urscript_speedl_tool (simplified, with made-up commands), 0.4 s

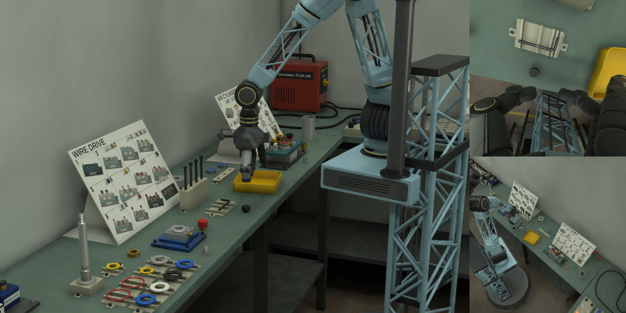R 43 704 2140, 0 100 2, 18 -2 98, 37, tips 0 -31 157, 30 118 163, 0 29 160, -30 122 159. Base. Camera 809, 0 28 96, 100 1 0

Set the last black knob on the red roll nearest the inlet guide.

speedl(in_tool([0.009, -0.079, 0.096, 0.01, 0.00, -0.21]), a=5)
rq_move(193)
set_thumb([0.000, 0.000, 0.000])
set_index([0.000, -0.003, 0.002])
set_middle([0.000, 0.000, 0.000])
set_ring([0.000, 0.000, 0.000])
set_base([0.000, 0.000, 0.000])
